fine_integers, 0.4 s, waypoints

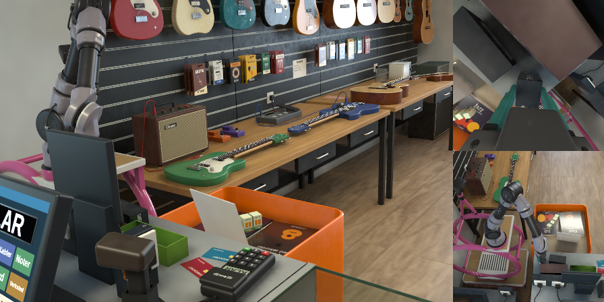R 615 -261 1042, 0 0 -100, -76 -66 0, 48. Camera 1819 -1070 1540, -62 73 -27, 77 63 -6
61484,-26108,104217,-28559,13039,64,4832

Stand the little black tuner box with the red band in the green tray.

61997,-26181,109164,-28809,12463,89,4319
